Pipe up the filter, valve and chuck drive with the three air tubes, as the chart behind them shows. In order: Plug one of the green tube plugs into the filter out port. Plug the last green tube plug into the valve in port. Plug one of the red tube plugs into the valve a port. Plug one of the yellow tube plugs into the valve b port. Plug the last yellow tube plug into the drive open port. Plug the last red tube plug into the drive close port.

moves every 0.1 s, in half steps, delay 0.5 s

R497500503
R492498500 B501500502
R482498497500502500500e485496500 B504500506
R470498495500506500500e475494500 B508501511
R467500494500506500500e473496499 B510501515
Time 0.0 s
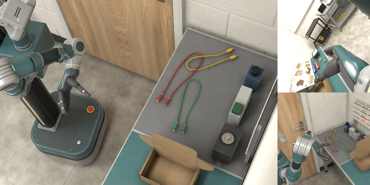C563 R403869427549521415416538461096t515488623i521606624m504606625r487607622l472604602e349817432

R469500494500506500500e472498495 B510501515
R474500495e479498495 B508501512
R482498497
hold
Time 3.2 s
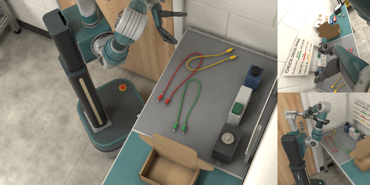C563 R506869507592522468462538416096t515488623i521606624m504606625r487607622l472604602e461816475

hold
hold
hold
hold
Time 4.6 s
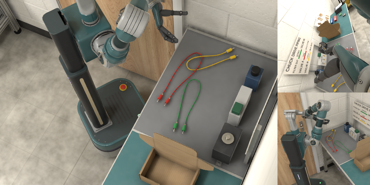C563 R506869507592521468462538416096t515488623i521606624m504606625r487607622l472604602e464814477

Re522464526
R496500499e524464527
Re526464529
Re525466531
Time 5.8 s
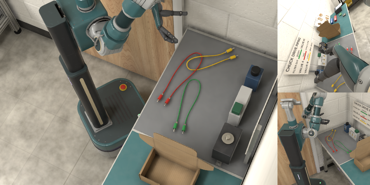C563 R506869507592521468462538415096t515488623i521606624m504606625r487607622l472604602e475794493

Re516488519
Re513490514
R496498501
Re507494506
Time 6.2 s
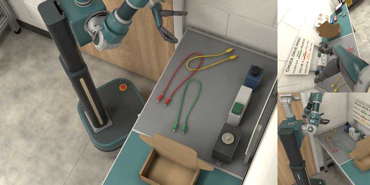C563 R506869507592521468462538415096t515488623i521606624m504606625r487607622l472604602e480789500

hold
hold
hold
hold
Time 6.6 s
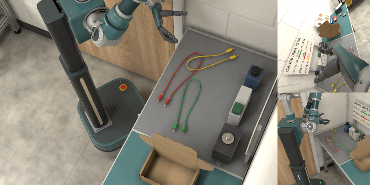C563 R506870507592521468462538415096t515488623i521606624m504606625r487607622l472604602e484786505

hold
Ri499500500m500491500r500498500
Ri497500500m500470494r500475500l501490505
Ri495500500m501448474r501445484l504460505
Rm502451454r502443458l507439483
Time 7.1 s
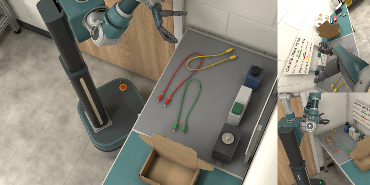C563 R506870507592521468462538415096t515488623i521606624m504606625r487607622l472604602e485785506

Ri497500500m502473459r502465448l506451456
Rr501489468l503479458
Rm500499493r501499490l500497478
Rr501500498l500501492
R497500497500502500500t500503501i500493502r500501496l500501496
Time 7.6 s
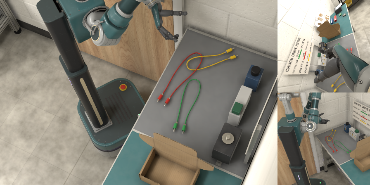C563 R506869507592521468462538415085t515488623i518605624m504571616r488575619l473587609e484785506

R497512489501506504500t500508501i500487501e527518482
R498526477501512511500t500511501i500485498e550536465
R501550455504522517500t500512500i500489494e560546451
R504568437505530522500t500510496i500490486e568566427
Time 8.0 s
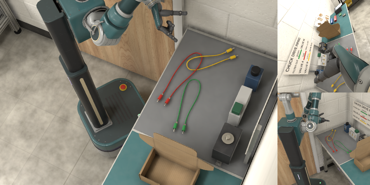C563 R506869507592521468462538416071t515488623i515605624m506544575r490540570l479538564e484785506

R502580428508534527500t500511490i501489485e580596388
R501584424511536530500t500512484i501490490e576620356
R501586422513538528500t500510486i501490496e552624346
R501586422514538526500t501511492i501494499e523618353
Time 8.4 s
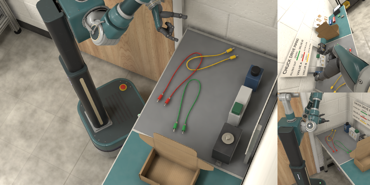C563 R506872505590525465458537417056t515496624i515591625m506544575r490541567l478539560e489788502

R500586426516538525500t501510497i500495500e497610359
R500584426517538523500t500503499i500498499m500500499r500500499e477600364
R501586424519538523500t501508497i502490496m500500497r500500497l501500498e461594377
R503586424521536522500t501500500i500498500m501500500r500499500l501500500e447592383
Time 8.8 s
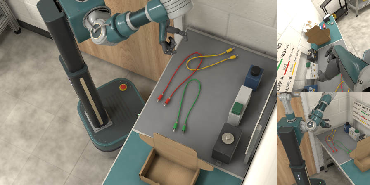C563 R507888491574542448434531431033t516512614i516576608m506544575r490541567l478539560e504806482

R503586424524536521500t501502501m500500501r500500501e438590395
R503584424524536519500t500505499i500496499m501500500r500500499l500500499e436580411
R505584423525538517500t500501500i500501500m500500501r500501500l499500500e438566428
R505584423525538515500r500500501l500500501
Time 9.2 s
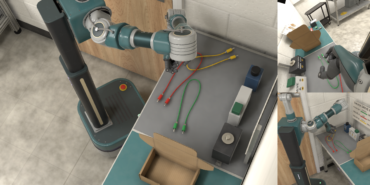C563 R507906474549560436414524455018t516523606i517569608m506544574r490541566l478539560e505828454

R505584425528538513500r500500501l500500501
R504580429528536511500i500502501
R502576443525532508500
R502564461519524505500
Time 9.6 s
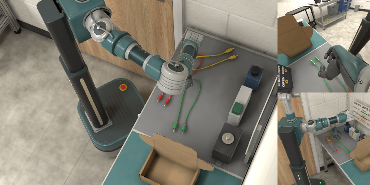C563 R507924458522575438403514482012t517527606i518565607m506544574r490540566l479539559e494846433

R501544482512514501500
R500526494506506500500
R496510501
R496502501
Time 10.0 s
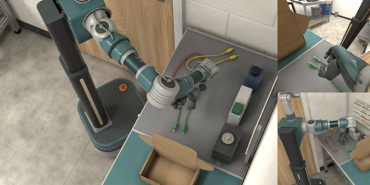C563 R507942443498587450401504511014t517527606i517567607m506544575r490540566l478539560e486853425

R496498501500500500500
hold
hold
R497506489498502501500
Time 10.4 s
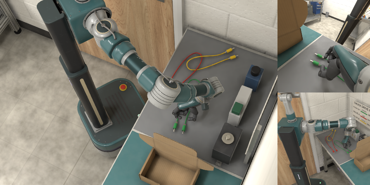C563 R508952438491591459403500523014t517527606i518568608m506544575r490540566l478539560e487854427

R492516467494504500500e496512499
R490524460491504502500e500520502
R491526469e500520502
R497526487e506518508
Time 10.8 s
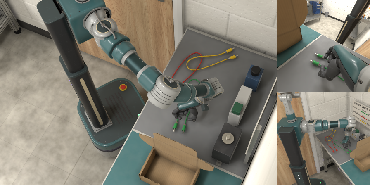C563 R507953438490591460403500523014t517527606i518568608m506544575r490540566l478539560e487855427

R505524495
R509518498
R509516498
R505516497
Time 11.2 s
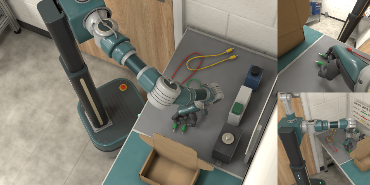C563 R506956432488589456403500526014t517527606i518568608m506544575r490540566l478539560e487857426

R500516498i499502501e503516505
R498508500i499500500
Rt499499501
hold
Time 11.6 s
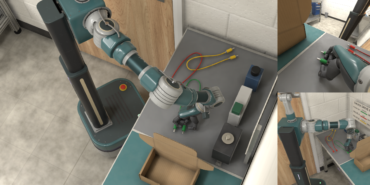C563 R508960431488589456403499525013t517527606i518567607m506544575r490540566l478539560e489859428

hold
Rt499499502
R498504500t499502501i500498501
R498500500498496500500t499504501i500496501
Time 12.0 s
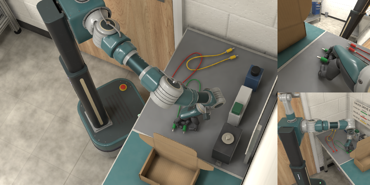C563 R508963430488589456403500525013t518527605i517567607m506543574r490540566l478539560e489861429

R497498497498494500500
R497498497498494500500t500504500i500501500
Ri500502500
Rt500502500
Rt500502500
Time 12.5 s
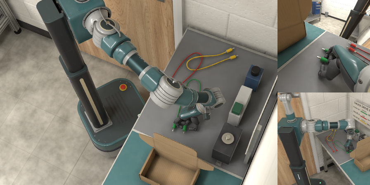C563 R509962430488589456403500525013t518527606i517567607m506543574r490540566l478539560e489861429

Rt500502500
Rt500502500
Rt500502500
hold
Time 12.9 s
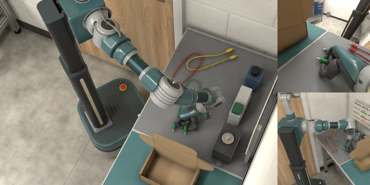C563 R509962430490589455402500522008t518532606i518566608m506543574r490540566l478539560e489861429

hold
Rt500501500
Rt500499500
R496498501t501506496i502490496m500500498r500500498l501500498
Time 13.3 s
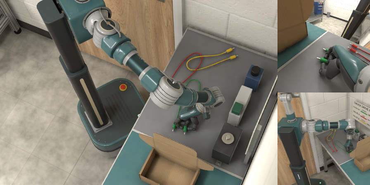C563 R509962430490589455402500522006t518534606i518566608m506544574r490540566l478539560e489861429

R493498502t502515490i504482490m500500497r500500497l501500497
Rt503521486i504479487m500500497r500500497
Rt502519488i501482489m500500497r500500497l501500497
Rt503520487i500482490m500500497r500500497
Rm500500497r500500497l501501498
R498496500m500500497r500500497l500500498
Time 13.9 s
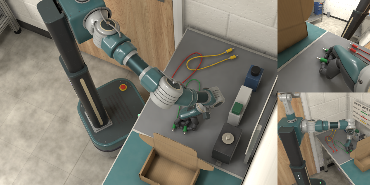C563 R509962430490589455402500522002t518536606i518564607m506544574r490540566l478539559e489861429

R498484500504498501500m500500497l500500498
R500470500510496501500m500500497r500501497l500500498
R504452501516494500500
R509438498520492501500m500501498l500501499
